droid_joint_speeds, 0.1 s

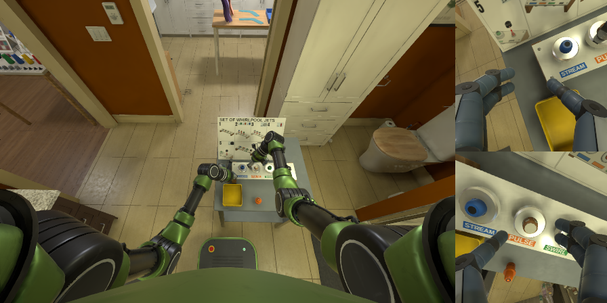R joints 1 23 60 33 -99 64, 573 -173 115, 2 -4 -100, 43 -90 5, 66, tips 0 -42 145, 12 41 147, -12 41 147. L joints -21 -3 94 35 -68 62, 519 5 152, 59 -10 -80, -43 -88 -21, 45, tips 0 32 145, 12 -31 146, -12 -31 146. Torso joints 833. Base. Camera 104 0 1005, 54 1 -84, 1 -100 0

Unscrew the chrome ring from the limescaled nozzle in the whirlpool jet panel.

[0.00, 0.00, -0.07, 0.04, 0.15, 0.10, 0.47, 0.000, 0.000, 0.000, 0.000, 0.000, 0.000, 0.000, 0.000, 0.000, -0.01, 0.00, 0.00, 0.00, 0.00, 0.01, 0.64, 0.000, 0.000, 0.000, 0.000, 0.000, 0.000, 0.000, 0.000, 0.000, 0.000, 0.000, 0.000, 0.00]
